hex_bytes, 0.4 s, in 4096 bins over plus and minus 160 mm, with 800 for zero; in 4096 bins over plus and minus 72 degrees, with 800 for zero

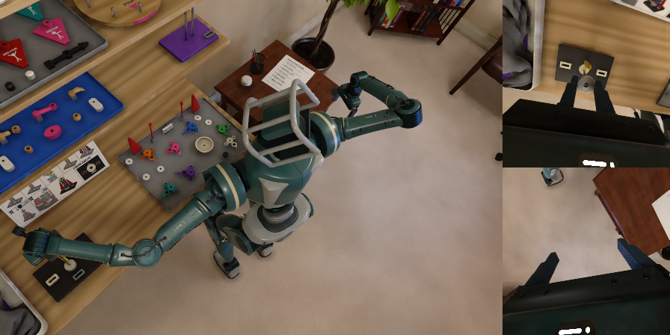R 616 1327 1022, 0 100 0, -40 0 92, 110. L -482 1311 317, -16 98 14, 67 0 75, 30. Base. Camera 1553, 13 88 46, 99 -15 0

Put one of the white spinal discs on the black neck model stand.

8008008008008008000007F180285E800800800FFF800800800
